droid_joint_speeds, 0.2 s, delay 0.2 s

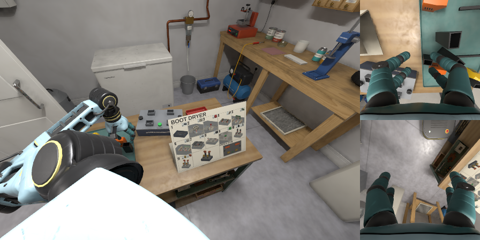R joints -11 131 25 119 -50 79 129, 381 -260 413, 0 0 -100, 0 100 0, 112, tips 19 -66 131, 19 66 131, -19 66 131, -19 -66 131. L joints -57 35 62 133 -111 104 140, 189 463 202, -3 -7 -100, -83 55 -1, 38, tips 19 27 131, 19 -27 131, -19 -27 131, -19 27 131. Torso joints 807. Base. Head 42 48. Camera 110 54 705, 50 45 -74, 67 -74 0

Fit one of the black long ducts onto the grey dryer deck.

[-0.01, 0.00, 0.00, 0.00, 0.00, 0.00, 0.00, 0.00, 0.000, 0.000, 0.000, 0.000, 0.000, 0.000, 0.000, 0.000, 0.000, 0.000, 0.000, 0.000, -0.03, -0.59, 0.14, 0.04, -0.14, 0.06, -0.43, 0.66, 0.000, 0.000, 0.000, 0.000, 0.000, 0.000, 0.000, 0.000, 0.000, 0.000, 0.000, 0.000, 0.001, 0.000, 0.000, 0.00, 0.00, 0.00]
